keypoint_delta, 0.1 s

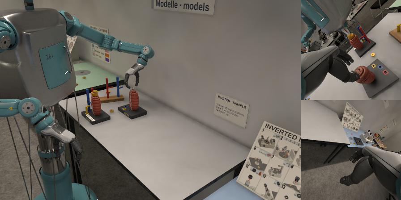R -301 574 777, 1 100 0, 97 -1 -24, 65, tips 15 7 125, 21 87 126, 4 87 125. L -108 556 1469, 0 100 -1, 81 1 59, 42, tips 15 -18 125, 21 -76 126, 4 -76 126. Base. Camera 750, 0 41 91, 100 0 0

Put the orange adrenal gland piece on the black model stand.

R500500500504500499496500501t500501500i500499500m500500500 L499480500499500497506500503t500500500i500500500m500500500
